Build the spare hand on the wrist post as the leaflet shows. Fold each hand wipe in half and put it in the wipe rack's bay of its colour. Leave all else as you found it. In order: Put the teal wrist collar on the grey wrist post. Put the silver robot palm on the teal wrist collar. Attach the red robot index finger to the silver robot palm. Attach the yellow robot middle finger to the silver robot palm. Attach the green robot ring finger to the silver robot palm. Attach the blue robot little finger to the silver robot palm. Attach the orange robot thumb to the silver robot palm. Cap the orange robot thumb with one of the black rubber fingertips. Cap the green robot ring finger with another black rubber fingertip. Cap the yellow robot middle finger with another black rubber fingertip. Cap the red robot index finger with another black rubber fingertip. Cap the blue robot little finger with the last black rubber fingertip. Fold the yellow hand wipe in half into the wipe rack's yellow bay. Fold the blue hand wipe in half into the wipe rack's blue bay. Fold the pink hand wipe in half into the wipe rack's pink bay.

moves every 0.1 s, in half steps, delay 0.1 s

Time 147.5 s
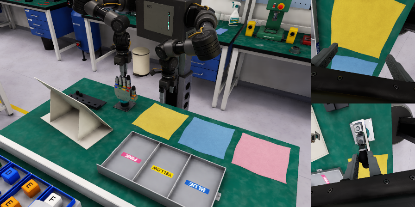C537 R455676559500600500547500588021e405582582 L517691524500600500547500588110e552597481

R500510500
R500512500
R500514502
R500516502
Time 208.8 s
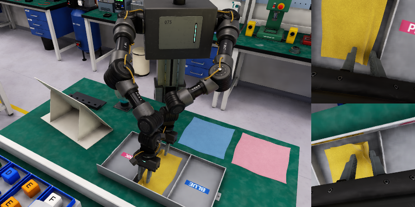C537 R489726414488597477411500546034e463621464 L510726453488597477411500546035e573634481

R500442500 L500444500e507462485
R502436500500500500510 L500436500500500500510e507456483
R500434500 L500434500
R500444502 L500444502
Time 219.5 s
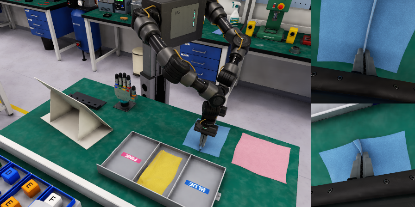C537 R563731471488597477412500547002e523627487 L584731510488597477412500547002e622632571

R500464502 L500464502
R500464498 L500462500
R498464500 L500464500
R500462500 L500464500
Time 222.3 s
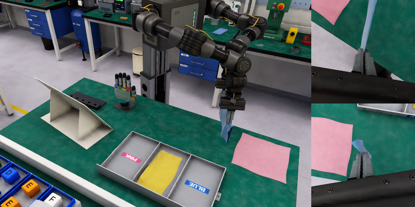C537 R593694471498597474400500507002e542599494 L597693516498597474400500508002e639610575

R550498507500480498500 L517498505500480500500
R544498506500482500500 L516498503500482500500
R538498503500484500500 L514498503500484500500
R530500501498488500500 L512500502500488500500
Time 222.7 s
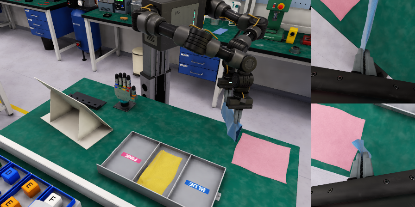C537 R603693472502597474400500494002e548600500 L600693517502597475400500494002e640610576

R522500502498492500500 L508500501500492500500
R512500502
R504498501500498500500
hold
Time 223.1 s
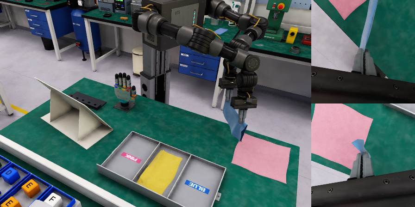C537 R607693473503596474401500489002e551601502 L602693517503597475401500489002e640610577

hold
hold
hold
hold
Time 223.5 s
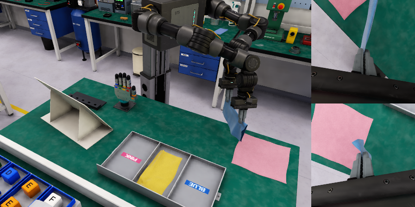C537 R607693473503596474401500489002e551601502 L602693517503597475401500489002e640610577

hold
hold
hold
hold
hold
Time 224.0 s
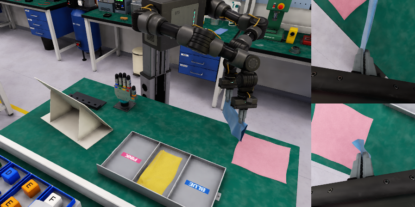C537 R607693473503596474401500489002e551601502 L602693517503597475401500489002e640610577

hold
B504500502
B514500505
B526500510
R505506495502500500500 B539501515
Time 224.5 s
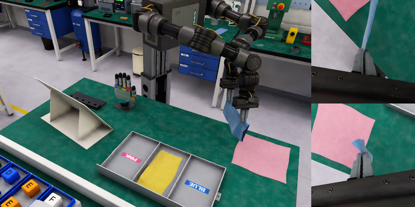C537 R612692470504596473401500487002e556601498 L606692515504597474401500487002e644610574

B548501519
B554501520
B555501521
R499498504 L499498504500498500500 B554501521
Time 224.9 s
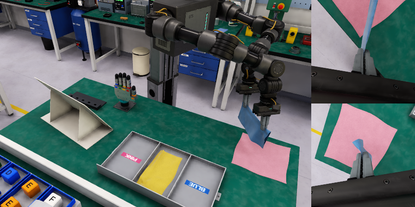C537 R637694458505597475402500481002e578601484 L629693502505597475402500481002e662610565

B549501518
R498496502 L497498504 B540501515
B529500511
B516500505
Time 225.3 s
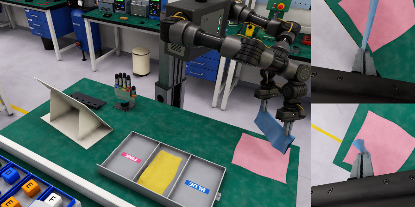C537 R657694450506597475403500477002e596601473 L646694494506597475403499476002e676610558

B506500499
B503500490
R493494505 B506500478
R498500498 L498500498 B511500465
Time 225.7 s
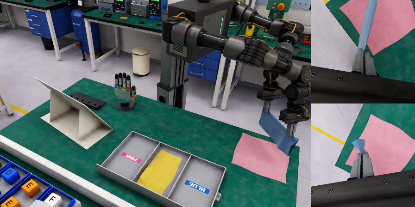C537 R653692447506596474402500479002e595601470 L644692491506597475402500479002e677610553

B515500454
R502508490 L502504490 B518499445
R497502495 L497500495500502500500 B521499436
B523499431
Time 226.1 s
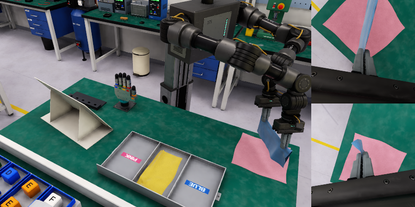C537 R635694426501597474400500495002e580601459 L633693470501597475400500495002e675610527

B524498426
B525498421
R498502498 B525498422
B525498425
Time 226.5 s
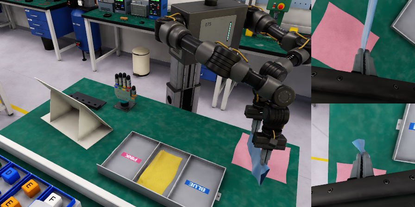C537 R602693403495597474402500518002e556601448 L610693447495597475402500519002e665610493

B524498428
B522499433
R501496504 B520499439
B517499446
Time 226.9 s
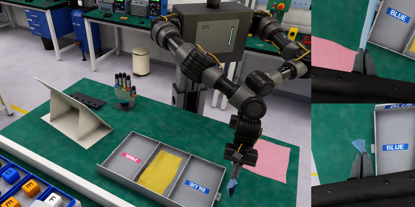C537 R569693390490597476407500538002e534601443 L586693431490597476408500538002e649610465

L502500502 B514499456
B511499467
R504498503 L504498503 B507500480
B503500491
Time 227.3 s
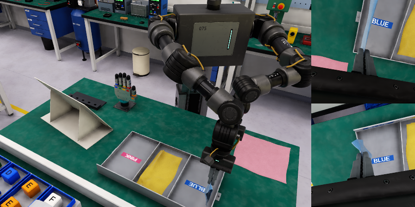C537 R551693386488597477412500547002e522601442 L573693425488597478412500548002e639610452

R508498503 L506498503
hold
hold
hold
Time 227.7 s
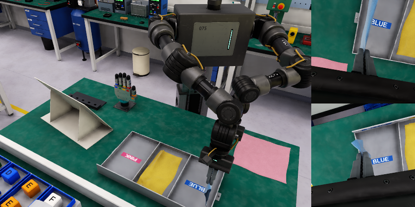C537 R552693386488597477412500548002e522601443 L573693425487597477412500548002e639610452

hold
hold
hold
hold
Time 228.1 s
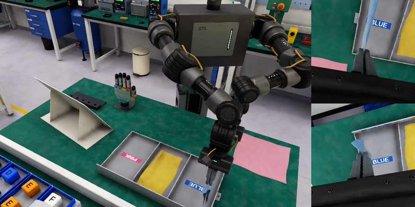C537 R552693386488597477412500548002e522601443 L573693425487597478412500548002e639610452

hold
hold
hold
hold
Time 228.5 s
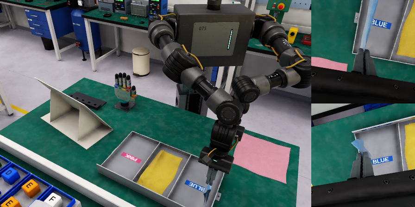C537 R552693386488597477412500548002e522601443 L573693425487597477412500548002e639610452

hold
hold
hold
hold
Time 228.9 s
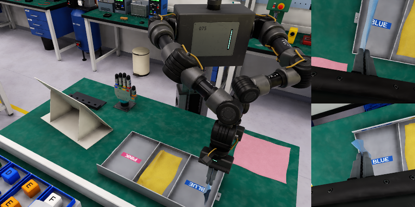C537 R552693386488597477412500548002e522601443 L573693425487597477412500548002e639610452

hold
hold
R500502498 L500502498
R501506494 L503506494
R504512491 L504512491
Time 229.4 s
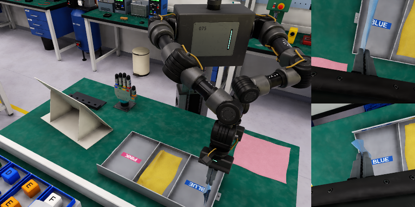C537 R552694386488597477412500548002e523602443 L573694425488597477412500548002e639611452

R503516486 L503516486
R503520486 L503520486
R503522486 L502522488
R502520488 L500522490
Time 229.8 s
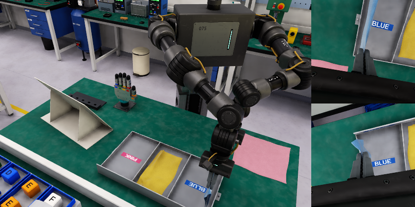C537 R552697383488597477412500548002e528607444 L574697422488597478412500548002e639613452

R501520492498498500500 L499520492500498500500
R499522496 L499522496
R498524500 L498524500
R496524501 L495524503
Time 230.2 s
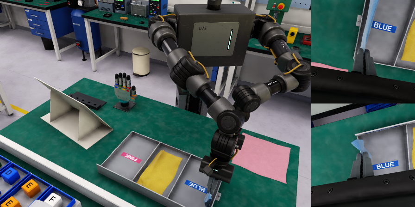C537 R552702381488596477412500547002e530611445 L574702421488597478412500547002e637617453

R493522503 L493522503
R491522504 L491522504
R489522506 L486522508
R486518508 L484518507
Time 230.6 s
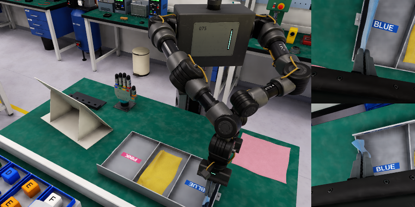C537 R551707382488596477412500547002e529614445 L572707421488597478412500547002e635620453

R484518509 L484516509
R482516511 L482516511
R482516511 L482518511
R480516511 L484516509
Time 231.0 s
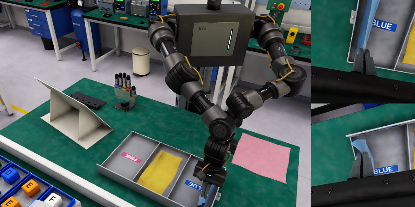C537 R548711384488596476412501547002e523615444 L568711423488597478412500547002e632623454

R482518511502500500500 L484516511
R482516511 L482516511
R484516511 L482516511
R484516511 L482516509
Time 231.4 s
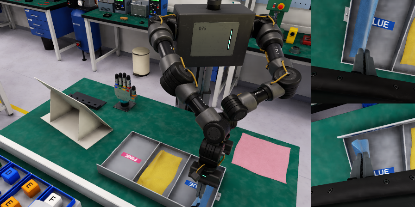C537 R544714386488597477412500547002e519616443 L565714425488597478412500547002e628626455

R482516509 L482516509
R482516509 L484516509e483506503
R482518509 L484516509
R484518509 L484516509
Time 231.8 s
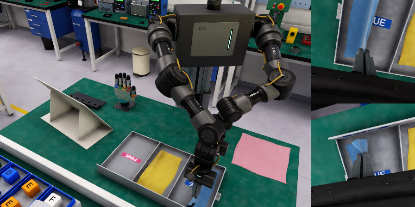C537 R540718388488597477412500547002e515617443 L561718427488597478412500547002e624627456

R484516509e477516502 L482516511
R484516511 L482516511
R482516511 L482516511
R482516509 L484518511
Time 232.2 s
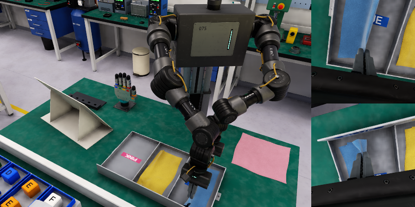C537 R537721390488597477412500547002e510620443 L558721429488597478412500547002e621630457

R482516509 L484518509
R484516509 L484516509
R484516509 L482516511
R484518509 L484516509
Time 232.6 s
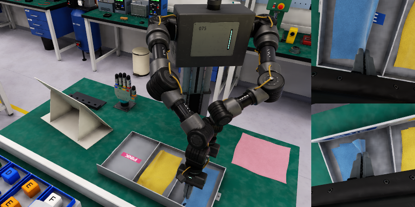C537 R533725392488597477412500547002e507622444 L554725431488597478412500547002e617633459

R484518509 L484518507
R486516508 L486516508
R489516506 L490514508
R491512504 L493510505
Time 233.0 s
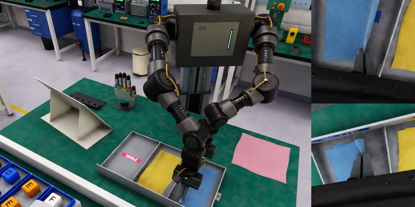C537 R530728393488597477412500547002e504624444 L551729433488597478412500547002e614635461

R495508503 L495508503
R498504502
L500502502
hold
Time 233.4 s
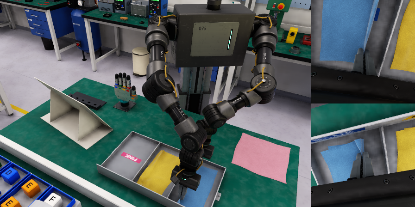C537 R529730394488597477412500547002e504625444 L550730433488597478412500547002e613636461

hold
R500500500500500500514 L500500500500500500515
L500500500500500500514
hold
hold
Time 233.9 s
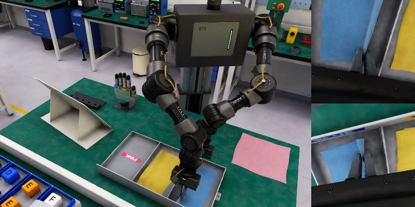C537 R529730394488597477412500547016e504625444 L550730433488597477412500547016e613636461

R500500500500500500514 L500500500500500500514
R500500502 L498500502
R495498503 L493498503
R491494504 L491494504
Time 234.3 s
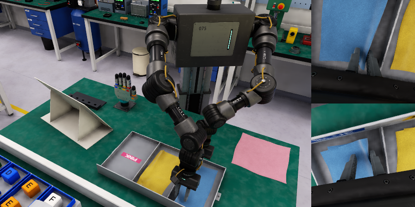C537 R529730394488597477412500547030e503625444 L550730434488597478412500547025e612636461

R491490506 L491488506
R491484506 L491484506
R491474504500500500505 L493474505500500500505
R493462503 L496462501e500472488
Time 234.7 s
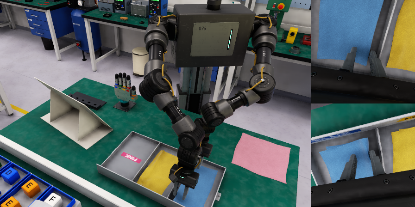C537 R527728395488597477412500547030e499622444 L548728435488597478412500547035e611635461

R498448502500500500514 L498448500500500500510
R500436500 L500436502
R500432500500500500515 L500434502500500500515
R500438500 L500438500
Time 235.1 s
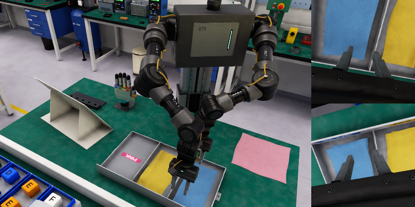C537 R526716395488597477412500547052e494613442 L547716435488597477412500547052e613627458

R500458500 L500456500
R500480500
L500496500
R500500500
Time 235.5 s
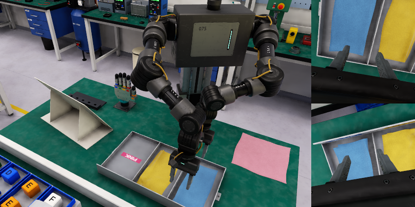C537 R526709395488597477412500547060e493609442 L547709435488597477412500547060e614624457

hold
B496500501
B484500503
B468500506
